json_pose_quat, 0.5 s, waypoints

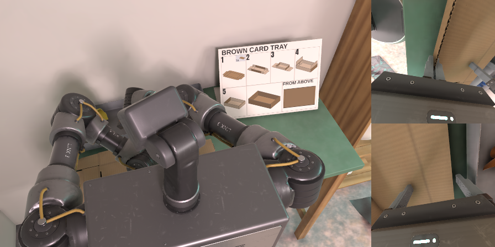R 552 26 36, -14 1 -99, 99 -3 -14, 108. L 334 53 60, 25 -12 -96, 97 0 25, 2. Base. Camera -244 54 1203, 59 -13 -79, -25 -97 -2
{"right": {"position": [0.552, 0.026, 0.036], "rotation": [0.051, -0.717, -0.694, 0.047], "gripper": 0.108}, "left": {"position": [0.334, 0.053, 0.060], "rotation": [0.131, 0.705, 0.695, 0.049], "gripper": 0.002}, "base": [0.000, 0.000, 0.000]}

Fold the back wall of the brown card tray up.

{"right": {"position": [0.552, 0.026, 0.035]}, "left": {"position": [0.334, 0.055, 0.064], "rotation": [0.152, 0.701, 0.696, 0.029], "gripper": 0.000}}
